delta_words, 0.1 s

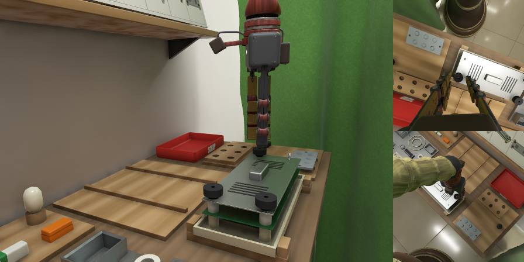R 119 126 525, 1 100 0, -10 0 -100, 38. Camera 1056, -1 22 97, 100 3 0

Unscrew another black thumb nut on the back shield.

R down 6 tipaway 0
